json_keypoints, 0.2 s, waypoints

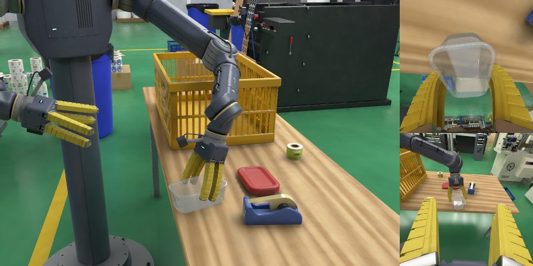R 629 -115 273, 35 88 -33, 92 -38 -3, 110. L 676 144 42, -2 -34 -94, 100 -6 0, 87. Camera 1508 -366 603, -79 49 -37, 53 85 0
{"right": {"points": [586.8, -220.3, 312.5, 569.1, -90.1, 275.2, 689.2, -140.0, 271.3]}, "left": {"points": [678.0, 184.6, 155.2, 729.1, 140.5, 42.5, 622.2, 147.3, 42.3]}}

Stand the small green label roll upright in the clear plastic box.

{"right": {"points": [586.8, -220.4, 312.5, 569.1, -90.3, 275.2, 689.2, -140.2, 271.4]}, "left": {"points": [677.1, 187.0, 153.2, 735.9, 140.8, 40.5, 611.4, 151.9, 40.3]}}
